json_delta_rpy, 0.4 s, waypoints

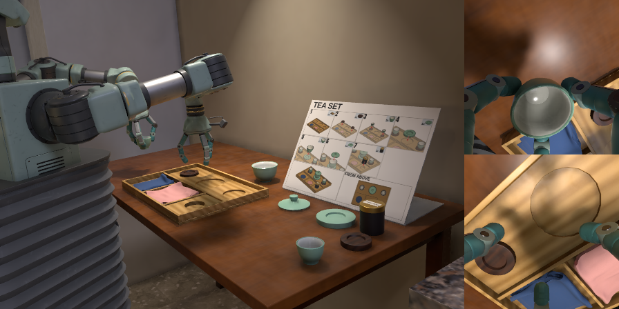R 563 -149 93, 1 0 -100, -100 5 -1, 83, tips 0 -49 147, 43 25 146, -43 25 146. L 600 136 130, 16 -7 -98, 90 -40 17, 47, tips 0 30 146, 27 -15 146, -29 -16 146. Base. Camera -536 -987 442, 82 52 -24, 52 -85 -7

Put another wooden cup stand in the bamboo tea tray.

{"right": {"position": {"x": -67.8, "y": -154.5, "z": 10.7}, "rotation": {"roll": -0.2, "pitch": 0.3, "yaw": -18.6}, "thumb": {"thumb_x": 0.0, "thumb_y": -0.2, "thumb_z": 0.0}, "index": {"index_x": 0.3, "index_y": 0.3, "index_z": 0.0}, "middle": {"middle_x": -0.6, "middle_y": 0.7, "middle_z": 0.0}}, "left": {"position": {"x": 0.0, "y": -0.5, "z": 0.1}, "grip": 0.23, "thumb": {"thumb_x": -1.0, "thumb_y": -7.2, "thumb_z": -2.1}, "index": {"index_x": -7.2, "index_y": 2.8, "index_z": -2.1}, "middle": {"middle_x": 10.0, "middle_y": 8.0, "middle_z": -4.0}}, "base": {"forward": 0.0, "left": -0.1, "turn_left": 0.0}}
